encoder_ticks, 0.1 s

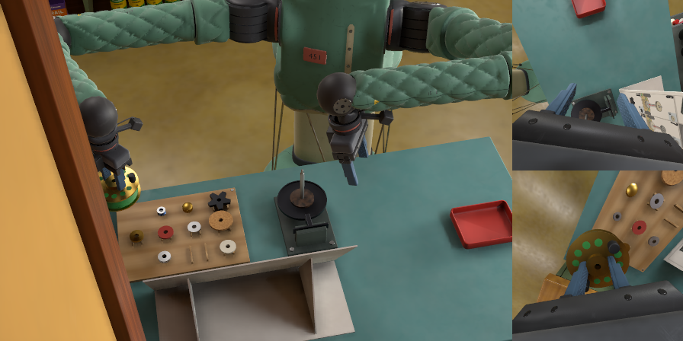R joints 104 68 -86 106 -80 105 -110, 699 -458 145, 0 0 -100, 50 86 0, 37. L joints 122 35 -99 111 111 -103 -28, 654 100 221, 5 25 -97, 98 -20 0, 75. Torso joints 455. Camera 1808 104 1514, -65 -13 -75, -16 99 -4
3235,2827,1069,3258,1137,3241,792,37,3440,2446,924,3312,3312,875,1728,75,455

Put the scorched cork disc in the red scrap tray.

3235,2827,1069,3259,1137,3241,792,27,3467,2426,902,3322,3304,897,1647,75,456
